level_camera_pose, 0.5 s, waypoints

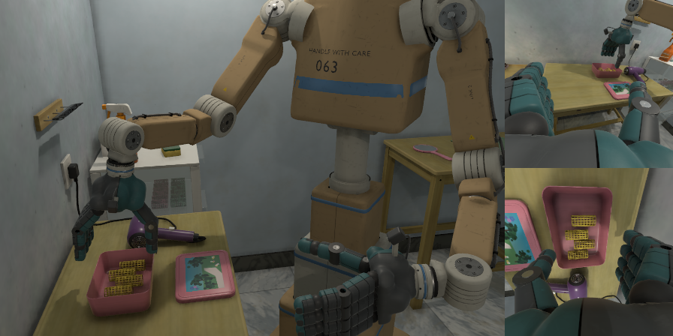R -328 507 835, -16 99 -3, -98 -16 -15, 128, tips 0 -81 182, 43 74 184, 14 74 184, -14 74 184, -43 74 184. L 100 456 613, -99 8 13, 12 -16 98, 156, tips 0 97 180, 43 -94 184, 14 -94 184, -14 -94 184, -43 -94 184. Camera 626, 0 36 93, 100 1 0
R418627459484599497402484485128t500500500i500500500m500500500r500500500l500500500 L525614403401508513512484598156t500500500i500500500m500500500r500500500l500500500

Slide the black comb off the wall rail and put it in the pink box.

R404616468451587499414451491093t500517499i500479500m500479500r500479500l500479500
